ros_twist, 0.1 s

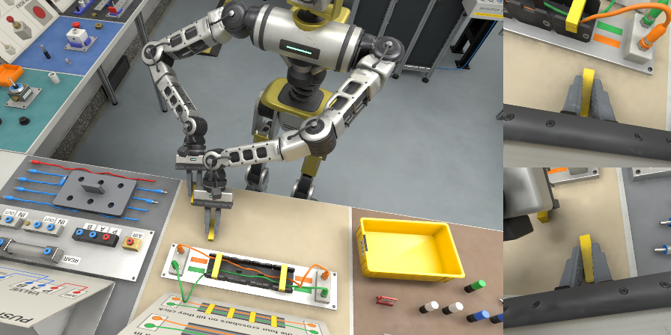R 485 -170 23, 70 31 -64, 40 -92 0, 15. L 572 -58 24, 66 23 -72, 33 -94 0, 15. Base. Camera 879 194 877, -54 -23 -81, -42 91 2

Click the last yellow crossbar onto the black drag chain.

right_twist: {linear: {x: -0.001, y: 0.003, z: 0.026}, angular: {x: 0.00, y: 0.00, z: 0.00}}
right_gripper: {position: 0.000}
left_twist: {linear: {x: 0.001, y: 0.000, z: 0.020}, angular: {x: 0.00, y: 0.00, z: 0.00}}
left_gripper: {position: 0.000}
cmd_vel: {linear: {x: 0.000, y: 0.000}, angular: {z: 0.00}}
